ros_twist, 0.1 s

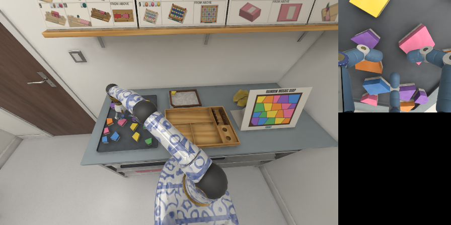R 530 437 58, 0 0 -100, 18 98 0, 43, tips 0 -30 133, 25 15 133, -25 14 133. Base. Camera 15 146 745, 61 -4 -79, -6 -100 0

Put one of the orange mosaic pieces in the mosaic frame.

twist: {linear: {x: 0.000, y: 0.000, z: 0.000}, angular: {x: 0.00, y: 0.00, z: 0.00}}
gripper: {position: 0.042}
thumb: {thumb_x: 0.000, thumb_y: 0.000, thumb_z: 0.000}
index: {index_x: 0.000, index_y: 0.000, index_z: 0.000}
middle: {middle_x: 0.000, middle_y: 0.000, middle_z: 0.000}
cmd_vel: {linear: {x: 0.000, y: 0.067}, angular: {z: 0.00}}
